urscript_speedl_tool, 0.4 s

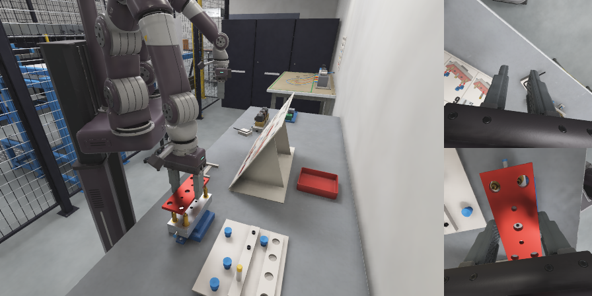R -91 376 476, 0 100 0, -93 0 37, 58. L -5 267 1034, 0 100 0, -9 0 100, 30. Base. Camera 1353, 0 47 89, 100 0 0

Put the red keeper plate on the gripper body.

speedl(in_tool([-0.003, -0.012, 0.025, 0.00, 0.00, 0.00]), a=5) # right
rq_move(125) # right
speedl(in_tool([-0.001, 0.000, 0.000, 0.00, 0.00, 0.00]), a=5) # left
rq_move(175) # left
set_base([0.000, 0.000, 0.000])
